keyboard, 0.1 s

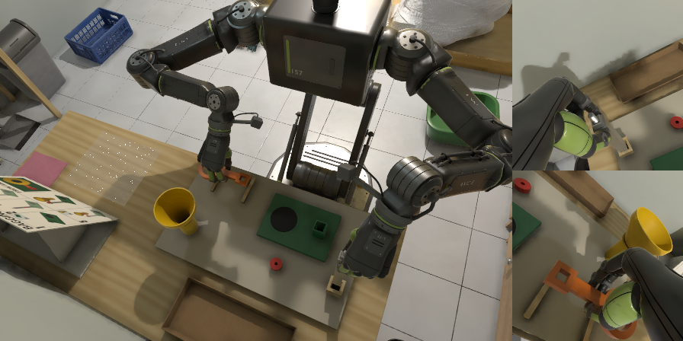R -197 855 506, 0 100 -1, -42 0 -91, 15, tips 15 28 124, 24 59 125, 6 59 125, -10 41 56, -22 41 51. L 87 704 202, -23 97 10, 42 1 91, 8, tips 15 -29 124, 16 -58 126, 6 -45 63, -10 -41 57, -22 -41 51. Base. Camera 947, -11 85 51, 99 12 0

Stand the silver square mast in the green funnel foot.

R> r14 x14 L> a2 r4 w16 x8 ring 0 -2 -1 little -1 -2 -1
